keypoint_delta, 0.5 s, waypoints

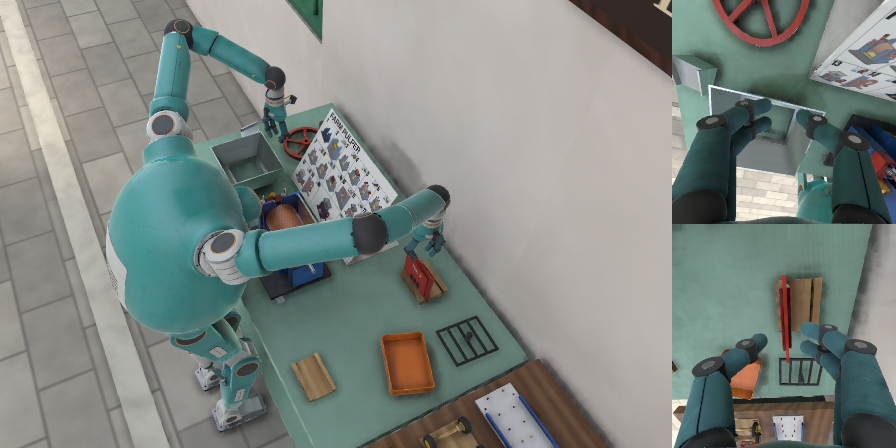R 300 1403 1049, 0 100 0, 89 0 46, 36, tips 0 -27 145, 12 26 146, -12 26 146. L -143 1412 1531, 0 100 0, 62 0 -78, 26, tips 0 22 145, 12 -21 146, -12 -22 147. Base. Camera 1581, 3 77 63, 100 -4 0

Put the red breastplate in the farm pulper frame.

R507514498497500497505499501t500500500i500500500m500500500 L500500500502500497496500504t500501501i500500500m500499500 B500500500
